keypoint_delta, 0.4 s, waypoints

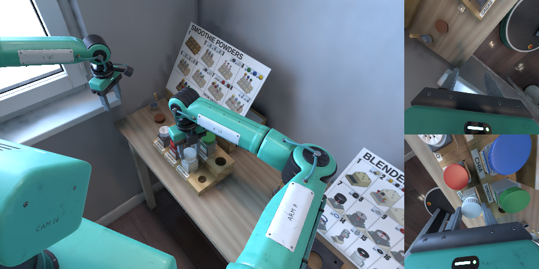R -29 703 536, 5 99 -11, 90 0 45, 47. L -312 633 712, 1 100 0, -35 0 -94, 62. Base. Camera 1624, 2 75 66, 100 -2 0

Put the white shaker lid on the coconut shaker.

R499505500504501503496501499 L500500500500500500500500500 B500500500
